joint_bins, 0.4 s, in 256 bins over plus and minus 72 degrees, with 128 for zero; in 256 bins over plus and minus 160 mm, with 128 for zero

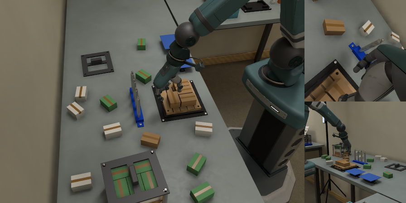R joints 15 9 123 29 -9, 471 -100 95, -31 -2 -95, 95 -12 -30, 36, tips 15 12 124, 15 82 126, 6 43 74. Torso joints 524. Base. Camera 826 483 769, -30 -62 -72, -90 44 -1

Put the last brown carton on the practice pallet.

112 139 117 119 101 98 128 128 128 128 128 128 128 128 128 128 128 128 128
